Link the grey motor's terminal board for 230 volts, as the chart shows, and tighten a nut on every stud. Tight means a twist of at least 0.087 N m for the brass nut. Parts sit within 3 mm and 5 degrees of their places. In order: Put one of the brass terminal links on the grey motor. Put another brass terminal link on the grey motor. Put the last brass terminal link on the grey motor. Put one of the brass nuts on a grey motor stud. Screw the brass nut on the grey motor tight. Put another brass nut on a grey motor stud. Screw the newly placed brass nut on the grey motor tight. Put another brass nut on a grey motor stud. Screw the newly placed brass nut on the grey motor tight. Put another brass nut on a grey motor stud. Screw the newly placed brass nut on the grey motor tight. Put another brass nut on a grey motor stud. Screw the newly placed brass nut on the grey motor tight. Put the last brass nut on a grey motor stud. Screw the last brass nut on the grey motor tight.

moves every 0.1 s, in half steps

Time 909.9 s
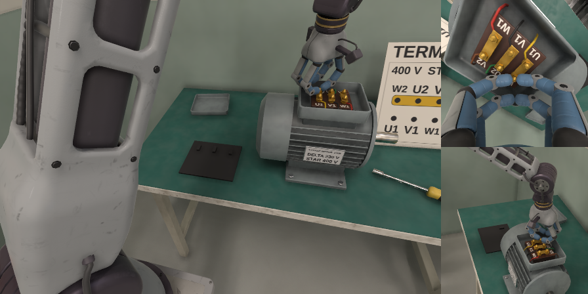C542 R554576384503599513410508458006t519489631i518511631m482507631r482493631e490481314

Rt500503498i500493496m500496497r500504497
Rt500504498i500493497r500504496
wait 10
R502500501500506500500
R502500501501514498500
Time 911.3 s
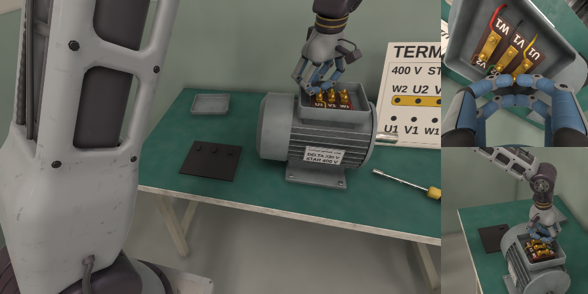C542 R555576384504599513408508461005t519490630i518511631m482507629r482494629e490481314

R504500502502520496500i500492496m500495498r500504498
R504500502503522495500t500505497i500491495r500505497
R504500502502524492500i500490495m500494497r500506497
R504500502502524492500
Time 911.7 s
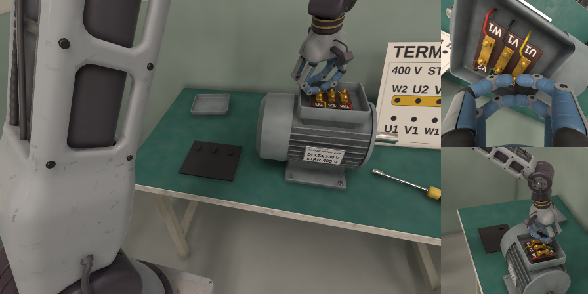C542 R555576385510599513404513477005t519490631i518511631m482506629r482494629e488480313

R502500501502524492500t499506497i500488494m500493496r500508496
R504500502502524492500t499507496i500488493m500492495r500508495
R504500502501524494500
R504500502500526496500t500508494i500486492m500490494r500510494
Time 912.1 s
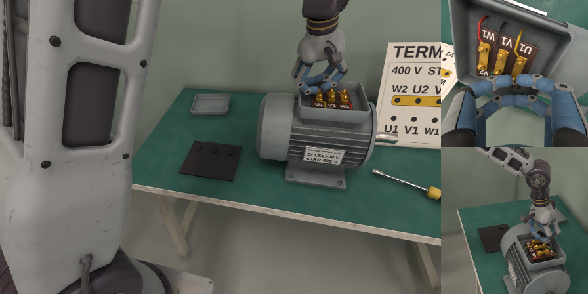C542 R556576385518598512402518495005t518490631i518511631m482506629r482494629e486479313

R504500502498526499500
R504502502500526500500t501509494i500485491m500489493r500511493
R504500502500524500500t501510493i500484490m500488492r500512492
R504500500500524500500
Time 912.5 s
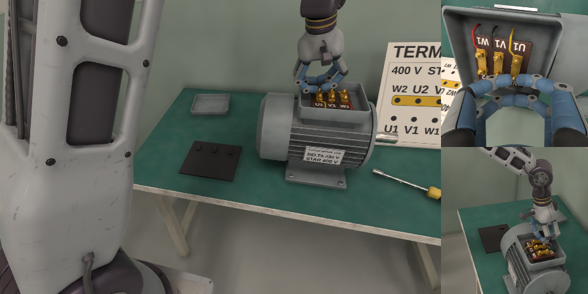C542 R557576385520598508403518513004t519490631i518510631m482506629r482494629e486480314

R504502500500526500500t500511492i500483489m500487491r500513491
R504502500500526500500
R504502500500522500500t499512491i500482488m500485490r500515490
R503502499500516500500
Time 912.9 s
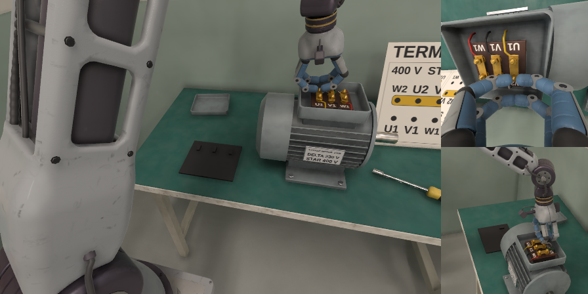C542 R558576385521598504406518530005t518490631i518510631m482506629r482494629e487480316

R502502501500510500500t500513491i500480487m500484489r500516489
hold
Rt500514490i500479486m500482488r500518488
Rt500515489i500478485m500482487r500518487
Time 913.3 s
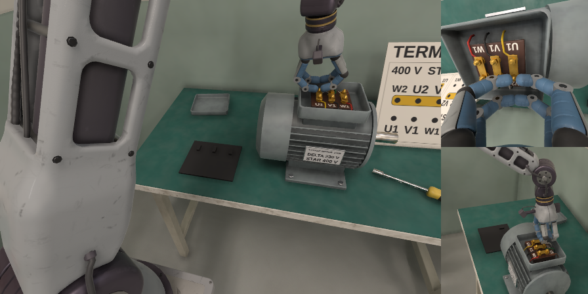C542 R558576385521598503407518533004t518490631i518510631m482506629r482494629e487481316

hold
hold
hold
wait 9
R501502498500506500500
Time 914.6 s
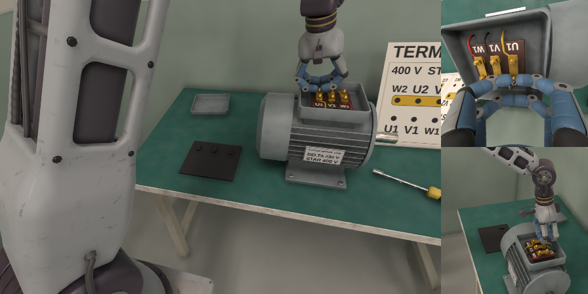C542 R558576385521598503407519533004t519490631i518510631m482506629r482494629e487481316

R503500499500514500500
R503500499500520500500
R504500500500524500500
R505500498500524500500
